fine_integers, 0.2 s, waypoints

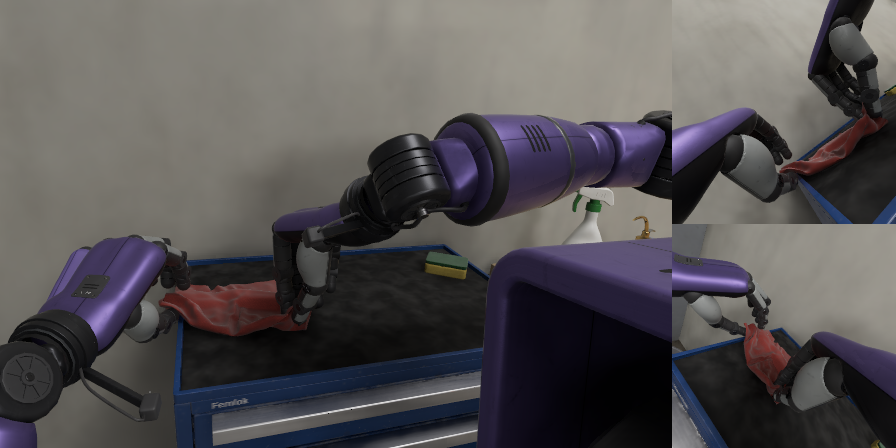R 669 393 48, 16 6 -99, 92 34 17, 0, tips 26 73 218, 37 94 221, 7 89 221, -22 88 213, -48 91 191. L 745 598 47, 73 -29 -62, -57 22 -79, 32, tips 27 -54 217, 36 -112 219, 7 -113 219, -22 -113 213, -48 -117 191. Camera 12 541 431, 90 -29 -32, -29 -96 5
66940,39325,4812,17385,24894,2182,0,2606,7301,21791,3664,9350,22097,721,8906,22051,-2185,8806,21258,-4771,9134,19119,74500,59845,4710,-13802,20272,-9923,3235,2671,-5415,21677,3648,-11211,21877,742,-11329,21858,-2169,-11317,21307,-4848,-11670,19108

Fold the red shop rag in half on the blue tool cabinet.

66939,39332,4821,17384,24891,2188,0,2861,9932,20860,3528,7560,21464,787,8085,21631,-2186,8804,21261,-4816,9209,19119,74380,59808,4725,-13790,20271,-9938,4106,2656,-4782,21830,3645,-11481,21967,745,-11562,21911,-2168,-11579,21307,-4852,-11923,19107
